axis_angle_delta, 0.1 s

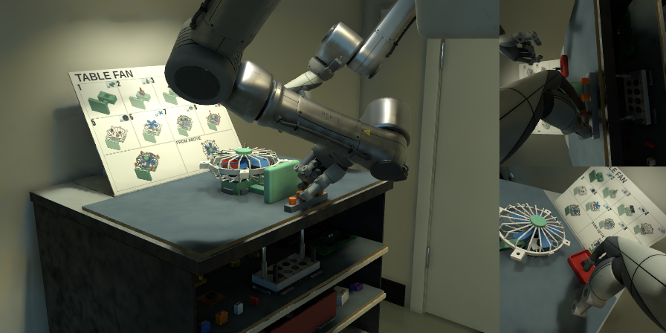R 647 -196 113, 0 1 -100, 79 61 1, 22, tips 15 24 122, 17 78 123, 7 47 80, -11 44 71. L 458 -32 32, 42 58 -70, -81 59 0, 1, tips 18 -38 122, 19 -62 124, 7 -48 72, -11 -45 64. Camera -245 675 346, 75 -62 -25, -64 -77 -2

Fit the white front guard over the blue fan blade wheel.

right position: 0.0 0.0 0.0; gripper: 2.3; thumb: 0.0 0.0 0.0; index: 0.0 0.0 0.0; middle: 0.0 0.0 0.0; ring: 0.0 0.0 0.0
left position: 0.0 0.0 0.0; gripper: 0.0; thumb: -0.1 -0.3 -0.1; index: 0.0 0.4 -0.1; middle: 0.0 0.0 0.0; ring: 0.0 0.0 0.0
